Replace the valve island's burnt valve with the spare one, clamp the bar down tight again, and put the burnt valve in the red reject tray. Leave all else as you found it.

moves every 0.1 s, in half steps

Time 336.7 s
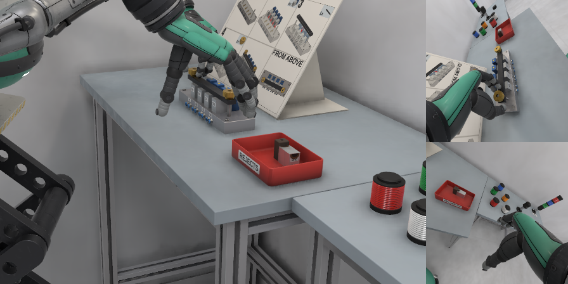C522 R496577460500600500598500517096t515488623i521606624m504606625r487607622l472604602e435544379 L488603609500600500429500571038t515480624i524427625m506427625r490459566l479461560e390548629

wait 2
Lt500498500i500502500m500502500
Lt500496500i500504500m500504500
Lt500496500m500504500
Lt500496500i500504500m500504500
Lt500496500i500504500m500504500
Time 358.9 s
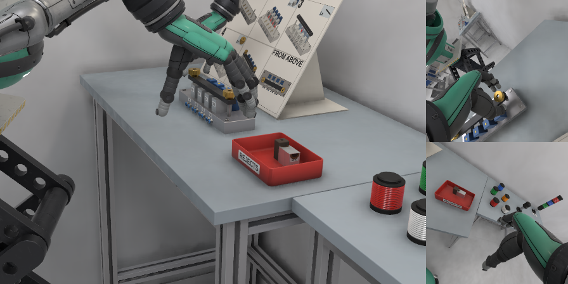C522 R496577460500600500598500517096t515488623i521606624m504606625r487607622l472604602e435544379 L489603609500600500596500529040t516480624i524426625m506426625r490459562l478461556e436535625

L498480500
L498478500500498502500r500500502
L498480498500494502500r500499501l501500502
L501480496500490500500r500499501
L501484494500484500500
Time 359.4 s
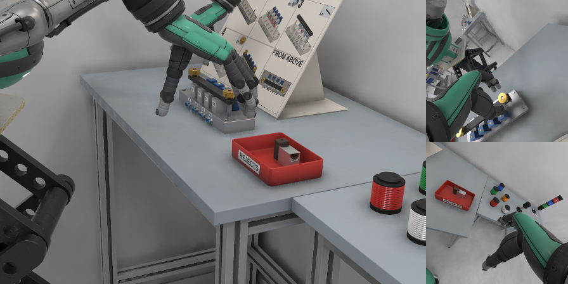C522 R496577460500600500598500517096t515488623i521606624m504606625r487607622l472604602e435544379 L489597609500600500594500533039t515480624i524426625m507426625r490460566l479461559e435535625

L504488491500480500500
L509490479500478500500
L513492468500478500500e509490496
L519494459500478500500
L523494454500478500500
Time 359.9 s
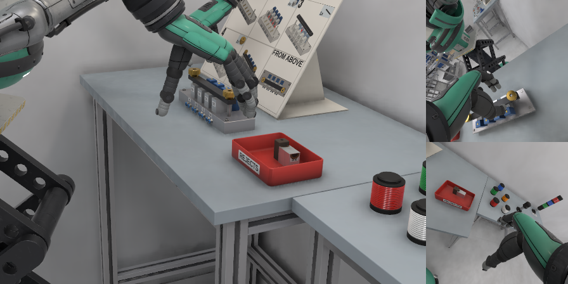C522 R496577460500600500598500517096t515488623i521606624m504606625r487607622l472604602e435544379 L492595602500600500586500551039t515480624i524426625m507426625r490460566l479461559e436533624

L523498450500478500500
L523500450498478500500
L524500448498480500500
L524498448500480498500
L522498446500478498500
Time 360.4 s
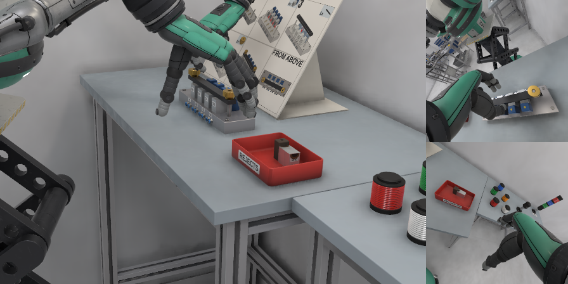C522 R496577460500600500598500517096t515488623i521606624m504606625r487607622l472604602e435544379 L498595589499600501575500566039t515480624i524426625m507426625r490460566l479461559e442533622

L522498446498478500500e519492488
L522500446498478500500
L524500448498478500500
L522504449500478500500
L521504451500478498500
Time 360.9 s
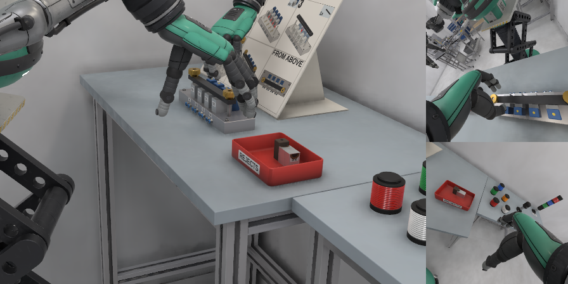C522 R496577460500600500598500517096t515488623i521606624m504606625r487607622l472604602e435543379 L505595575499600500560500580039t515480624i524426625m507426625r490460566l479461559e447532618

L519508459500478498500
L515510469498478498500
L511514480498478500500
L505518489498480500500e493500505
L501522496
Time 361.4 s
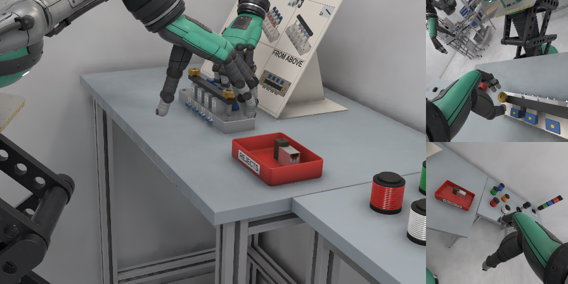C522 R496577460500600500598500517096t515488623i521606624m504606625r487607622l472604602e435543379 L508599568499600500543500590039t515480624i524426625m507426625r490460566l479461559e448533618

L500520498500496498500
L498520500
L498516500500500500500
hold
L500502500
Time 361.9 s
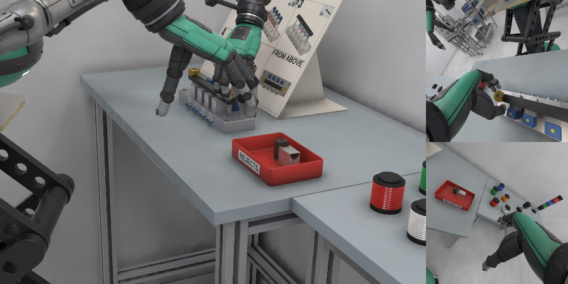C522 R496577460500600500598500517096t515488623i521606624m504606625r487607622l472604602e435543379 L508603567500600500542500591039t515480624i524426625m507426625r490460566l479461559e448534618

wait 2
Lt500499500i500499500
Lt500492499i499503500m500504499r500500499l500500499
Lt500499500i500501500m500502500r500500499l500501500
Lt500494499i500502500m500503499
Lt501486497i499507499m500507498r500500498l500500498
Lt500497500i500503500m500504500r500500501l501500500
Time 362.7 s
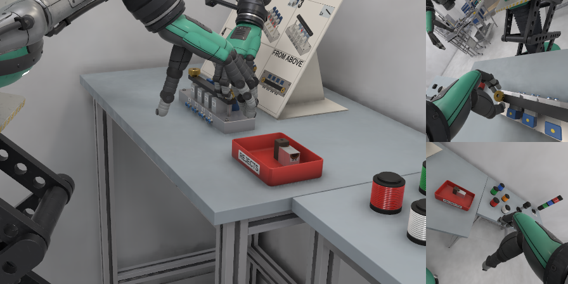C522 R496577460500600500598500517096t515488623i521606624m504606625r487607622l472604602e435543379 L508603567500600500542500591028t516473623i524429625m506431624r490460565l478461559e448534618

Lt499499501i500503501m500503501r500500501l500500501
Lt499504501i500498501m500498501
Lt501487497i499506499m499505498r500500499l500499499
Lt503470489i498515495m499515494r500500497l501500497
Lt505462483i498520493m499519492l501499497
Lt504467485i498517494m500517493r500500497l501499497
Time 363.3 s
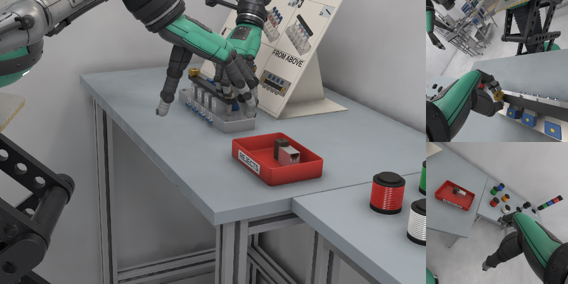C522 R496577460500600500598500517096t515488623i521606624m504606625r487607622l472604602e435543379 L508603568500600500542500591020t515469623i523434625m506434624r490460564l479461557e448534618

L500498500500504500500t503474490i499513496m500513495r500500497
L500498500500514500500t503476491m500512496l500500498
L498500500500520500500r500500497l500500498
L498500500500524500500t502473489m499513495l500500498
L498500502500520500500t501469486i498515495m499514494r500499497l500499498
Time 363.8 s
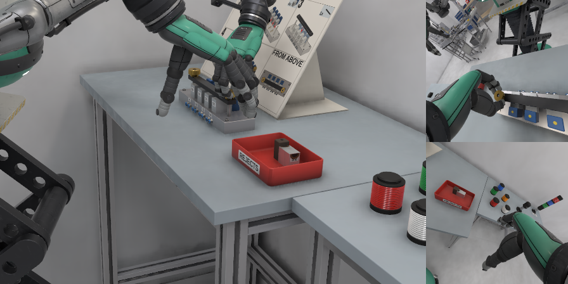C522 R496577460500600500598500517096t515488623i521606624m504606625r487607622l472604602e435543379 L509603567500600500553500585020t518469624i524434625m506435624r490460560l479460554e451534616

L498500502t501466484i497517494m499516493l500499498
L498500502500504500500t501465483i497518494r500499498l500499498
Lt500465483r500499498
Li498519494l500499499
hold
Lr499499499
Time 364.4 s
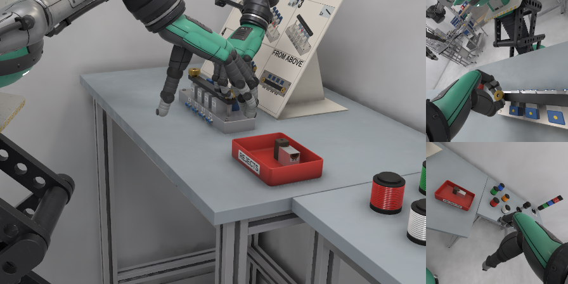C522 R496577460500600500598500517096t515488623i521606624m504606625r487607622l472604602e435543379 L509603567500600500557500582019t518468623i523434625m505436624r490458556l478458551e452534615

L498500500500504500500
L498500500500514500500
L498500500502522500500t499466483r500499500e518494485
L498500500502524500500
L498500500500520500500
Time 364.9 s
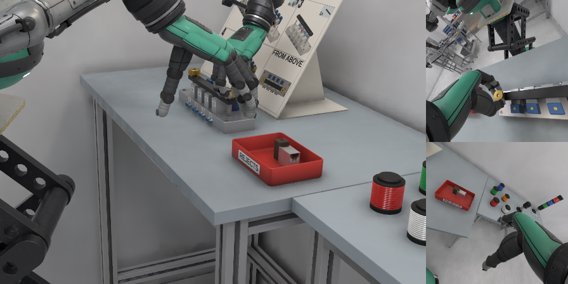C522 R496577460500600500598500517096t515488623i521606624m504606625r487607622l472604602e435544379 L509603567500600500568500574018t520468623i523434625m505436624r490457556l478458551e454533613

L498500502500512500500t496466483i498519493
hold
hold
L498500502500512500500
L498500500500520500500t494466483
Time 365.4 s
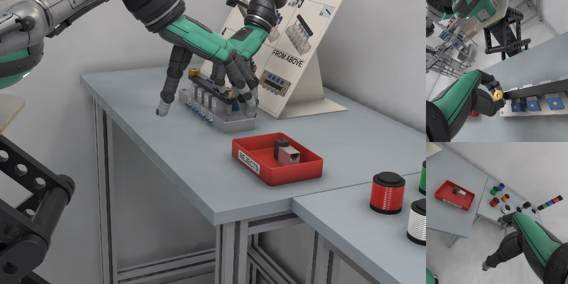C522 R496577460500600500598500517096t515488623i521606624m504606625r487607622l472604602e435544379 L509603567500600500573500568017t520468623i524434625m504437624r490457556l478458551e456534612

L498500500500526500500
L498500500500524500500t492467483
L498500502500516500500
L498498502502508500500
Lt489467483
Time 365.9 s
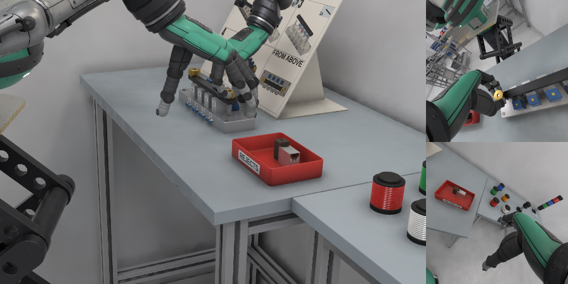C522 R496577460500600500598500517096t515488623i521606624m504606625r487607622l472604602e435544379 L509603567500600500581500559017t522468623i524434625m504437624r490457556l478458551e458534609

hold
hold
L498500502500512500500t488467483
L498500502500522500500e509492488
L498500502500528500500
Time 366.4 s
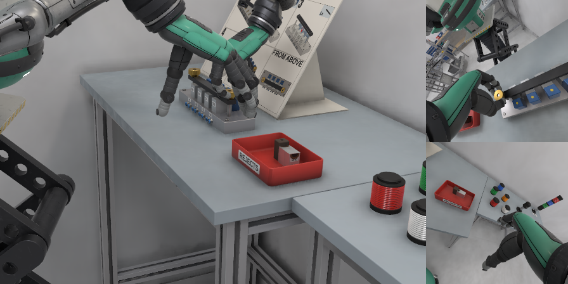C522 R496577460500600500598500517096t515488623i521606624m504606625r487607622l472604602e435544379 L509603567500600500586500552018t518468623i524433625m504438624r490457556l478458551e459533608

L496500501500526500500
L495500505502518500500t497469485
Lt517476490i497520493m500513494
Lt515487496i497518494
Lm500514494
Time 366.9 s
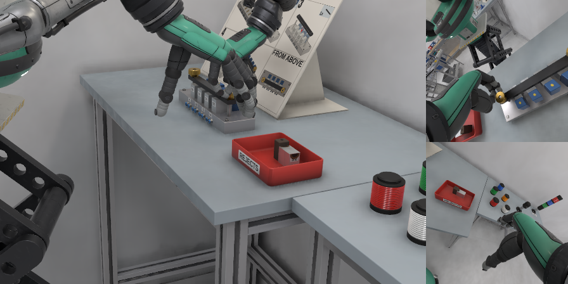C522 R496577460500600500598500517096t515488623i521606624m504606625r487607622l472604602e435543379 L508603566499600500591501542000t504445614i524439624m505441623r490457556l478458551e461533606

Lt514486494i497519493m500516493
Lt514486493i497520492m499517492
L504500511t514485493i497521492m498518492
L502488509i496521492m499519491
L501476506i496520492
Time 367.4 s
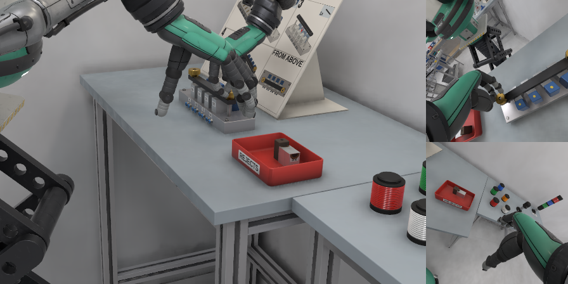C522 R496577460500600500598500518096t515488623i521606624m504606625r487607622l472604602e435544379 L507602567499600500591501542000t504445616i525444624m503441625r490457556l478458551e460533607

L505474503t512495498i496510495m503512493r500501502l501501501
L506480499500498500500t507516506i499492501m503498498r500502506l501503503
L504490501500490500500t505531508i502474506m502487500l500502505
L503496503500480500500t504532507i502475505m501486500r500501507l500501504
L503498505500476500500t504522504i500485502l500500503
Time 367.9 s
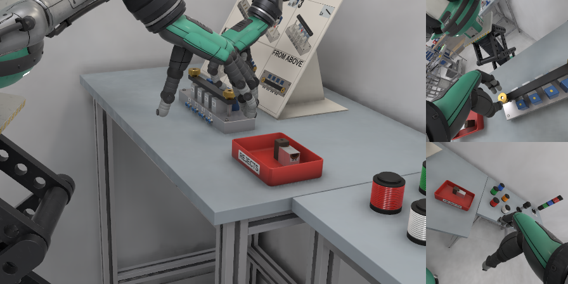C522 R496577460500600500598500517096t515488623i521606624m504606625r487607622l472604602e435544379 L508598567499600500586500551029t511474624i524430625m506430625r490459563l478460556e459532608

L503500505500478500500r500501503
L502502502500486500500r500500502l500500502e492496507
hold
Ll500500502
Ll501500501
hold
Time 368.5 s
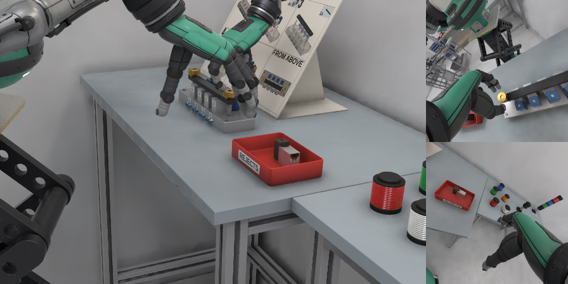C522 R496577460500600500598500517096t515488623i521606624m504606625r487607622l472604602e435544379 L509598567499600500582500558038t515480625i523427625m506427625r490459566l479460559e458531609

Ll501500501
hold
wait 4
L500506500t500499500i500501500m500501500
L500514500
L498516500
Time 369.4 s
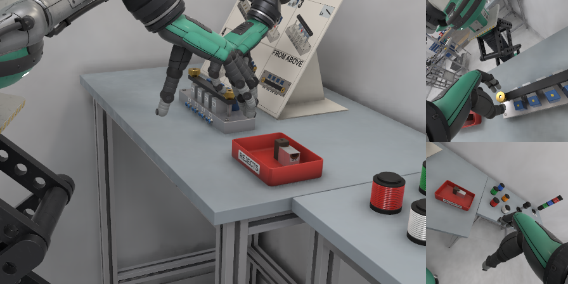C522 R496577460500600500598500517096t515488623i521606624m504606625r487607622l472604602e435544379 L509600567499600500582501558036t515479625i523428625m506428625r490459566l479460560e458532609

L498516500
L498516500
L498514500
L500508500500500498500
hold
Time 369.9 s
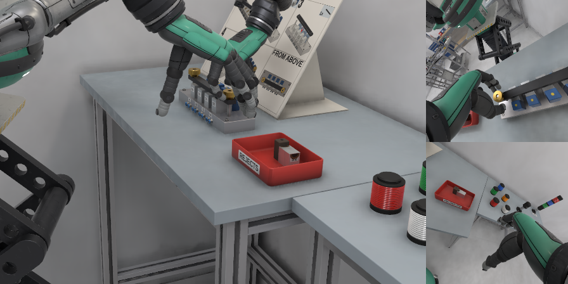C522 R496577460500600500598500517096t515488623i521606624m504606625r487607622l472604602e435544379 L508604567500600500582500558036t515479625i523428625m506428625r490459566l479460560e458534609

hold
Lt500496500i500503500m500502500
Lt500494500i500505500m500505500
Li500505500
Lt500495500i500505500m500505500
Lt500495500i500505500m500505500
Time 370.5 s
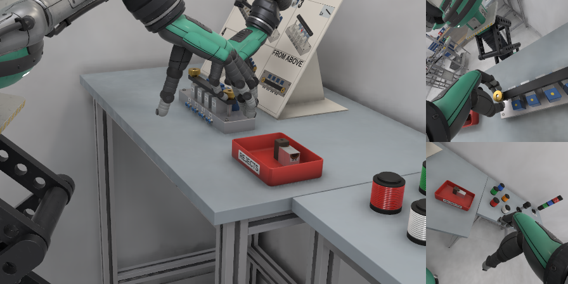C522 R496577460500600500598500517096t515488623i521606624m504606625r487607622l472604602e435544379 L508604567500600500582500558025t515473625i523433626m506433625r490459566l479460560e458534609

Lt500495500i500505500m500501500
Lt501493498i500504499m500503499
Lt502478492i499510496m500510495r500500497l500500498
Lt504466484i497517493m499517492
Lt505463483i497519493m499518492r500500497l501500497
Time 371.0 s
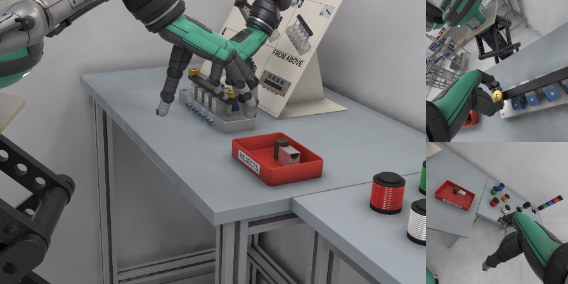C522 R496577460500600500598500517096t515488623i521606624m504606625r487607622l472604602e435544379 L508604567500600500582500558019t515469624i524435625m506435625r490460564l479460557e458534609

Li497520493m499519492r500500497
Lr500500497l501500498
Lt505464483r500500497l500500498
Lr500500497l500500498
hold
L498500500500502500500r500499497l500499498
L498500500500510500500
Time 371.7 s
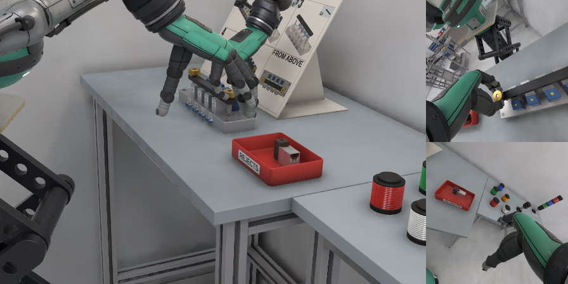C522 R496577460500600500598500517096t515488623i521606624m504606625r487607622l472604602e435544379 L508604567500600500582500557019t515469624i525436625m506435625r490460559l479460554e458534609

L498500500500518500500
L500500500500522500500i496518493r500499498l500499498
L500498500500522500500e511492486
L500498500500516500500
Lt501464482m500516492r499499499
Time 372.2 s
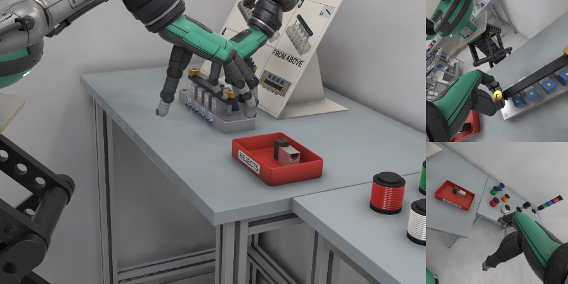C522 R496577460500600500598500517096t515488623i521606624m504606625r487607622l472604602e435544379 L508604567500600500590500543019t518469624i523435625m506436625r490458556l478458551e461533606

hold
hold
L498500502500510500500
L498500502500520500500t499464483i498520492r500499500
L498498502500524500500
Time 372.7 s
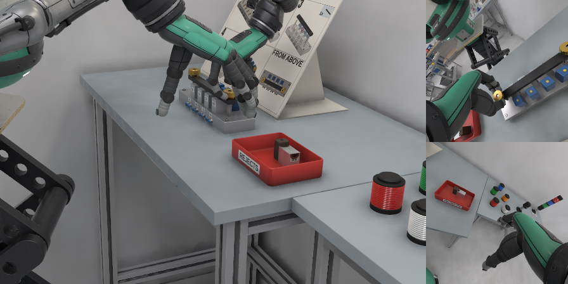C522 R496577460500600500598500517096t515488623i521606624m504606625r487607622l472604602e435544379 L509604567500600500593500537019t519469624i523435625m506436624r490458556l478458551e462533606

L498498502500524500500
L498498502500516500500
Lt495464483i497519493m499515494
L499498504
Lt493464483
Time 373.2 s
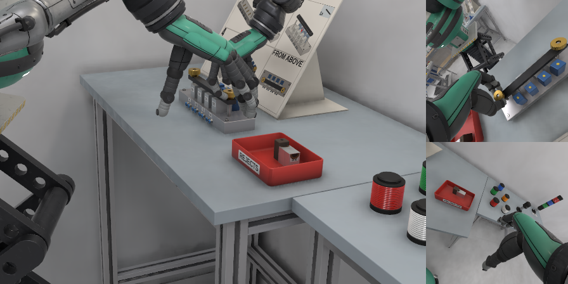C522 R496577460500600500598500517096t515488623i521606624m504606625r487607622l472604602e435544379 L509604567500600500596500527018t521469624i525436625m505437625r490457556l478458551e463533604

hold
hold
L498498502500512500500
L498498502500522500500t493464483i496519493m501515493
L500498502500526500500
L500498502500524500500t491465483
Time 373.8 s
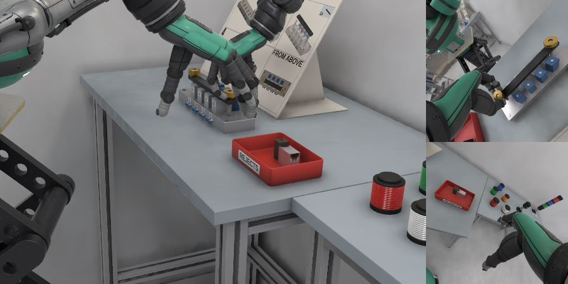C522 R496577460500600500598500517096t515488623i521606624m504606625r487607622l472604602e435544379 L509604567500600500599500516018t520469624i525435625m504437625r490457556l478458551e464533603

L498498502502516500500
L498500502502508500500
L498500502500504500500
Lt491465483
hold
hold
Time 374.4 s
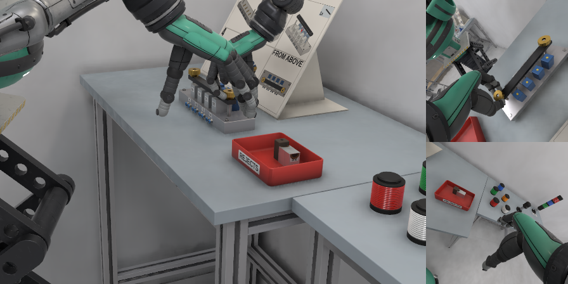C522 R496577460500600500598500517096t515488623i521606624m504606625r487607622l472604602e435544379 L509604567500600500600500510018t518469624i524435625m505437625r490457556l478458551e464533602

L498500502500512500500e503492495
L498500502500520500500
L498500502500526500500
L500500502500526500500t491465482
L500500502500518500500
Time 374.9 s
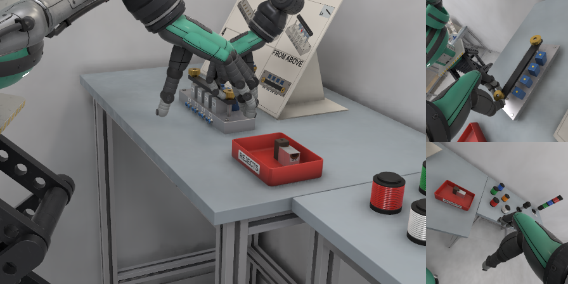C522 R496577460500600500598500517096t515488623i521606624m504606625r487607622l472604602e435544379 L509604567500600500600500495018t519469624i523434626m505437625r490457556l478458551e465532601

hold
Lt490465483i498522492
hold
hold
Lt505473488i496522491
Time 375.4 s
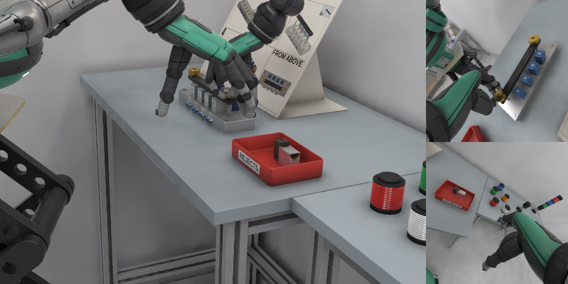C522 R496577460500600500598500517096t515488623i521606624m504606625r487607622l472604602e435544379 L508604566499600500600501492000t502447614i525438625m506442623r490457556l478458551e466532600

L507494508t516486495i496520493m500514493
L505480503t516488496m499514493
L502462502500498498500t514489496i497517494
L502444502500490498500t510504503i499504498m498503498r500501502l500501501
L500438500500482500500t503532510i502477504m500481502r500500504l500501503e490476508
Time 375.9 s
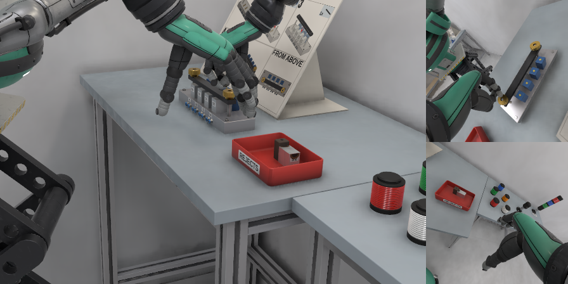C522 R496577460500600500598500517096t515488623i521606624m504606625r487607622l472604602e435544379 L507597567500600500600500495000t506446615i521452620m506441624r490457556l478459551e464530602

L497440503500478500500t506551509i502456505m500465501r500502507l501503506e485472511
L494440507500476500500t506550506i501464503l501502507
L491442512500476500500t505532500i500477498m500479499
L490444516500476500500i500490499r500500502
L489448522500476500500r500500502
